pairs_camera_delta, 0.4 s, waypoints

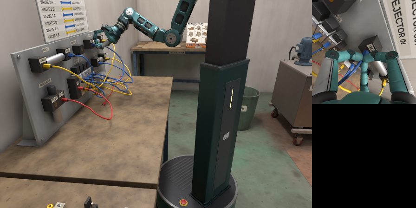R -331 -324 1175, -86 41 29, -15 -77 63, 5, tips 0 -13 135, 5 3 133, -12 7 135. Base. Camera 1290, -2 -91 -42

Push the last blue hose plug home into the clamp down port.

position x=-11 y=-5 z=+0 rotation rx=+0.1 ry=-0.1 rz=+0.5 grip=-5 thumb thumb_x=+0 thumb_y=+4 thumb_z=-1 index index_x=+0 index_y=+0 index_z=+1 middle middle_x=+5 middle_y=-3 middle_z=-2
